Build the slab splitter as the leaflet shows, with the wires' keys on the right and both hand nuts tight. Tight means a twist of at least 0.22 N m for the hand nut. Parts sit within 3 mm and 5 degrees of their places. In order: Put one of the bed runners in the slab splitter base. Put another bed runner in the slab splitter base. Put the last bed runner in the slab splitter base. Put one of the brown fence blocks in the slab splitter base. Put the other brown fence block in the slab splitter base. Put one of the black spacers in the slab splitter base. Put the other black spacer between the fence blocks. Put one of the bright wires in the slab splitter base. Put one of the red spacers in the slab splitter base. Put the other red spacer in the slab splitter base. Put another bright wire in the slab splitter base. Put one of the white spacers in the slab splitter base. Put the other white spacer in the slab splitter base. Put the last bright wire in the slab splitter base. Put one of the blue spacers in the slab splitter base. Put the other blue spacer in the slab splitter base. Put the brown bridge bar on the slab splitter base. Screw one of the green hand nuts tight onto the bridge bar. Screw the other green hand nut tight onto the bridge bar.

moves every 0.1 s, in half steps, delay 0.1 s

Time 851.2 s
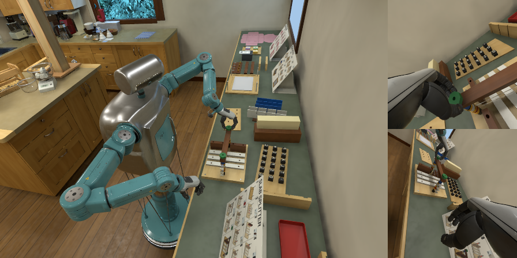C539 R480701394501600500587499550033t515523624i522570625m504571625e393650356 L533710513500600500400500503027t515475624i521432625m504433626e504635582

hold
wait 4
L498500499500532500500
L498500499500566500500
L497500501500580500500e460526570
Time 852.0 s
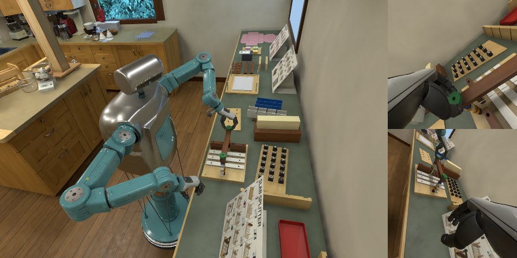C539 R480701394501600500586499550033t515523624i522570625m504571625e393650356 L533710513500600500402500518027t515475624i521432625m504432625e503635584

L497500501500580500500t501486497e462526560
L497502501500580500500t501484496i499511497m500506498e469526545
L497502501499580502500t501483496i499512497m500507498
L497502503499574502500t502482495i499513496
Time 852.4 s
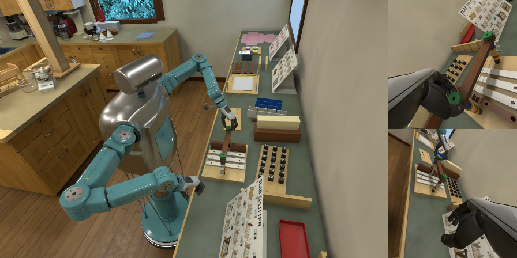C539 R480701394501600500587499550033t515523624i522570625m504571625e393649356 L533710513500600500428500570027t515474624i521432625m504432625e496640596

L499502502498570499500e496510505
L500500500498550499500e500520504
L500500500500524500500
hold
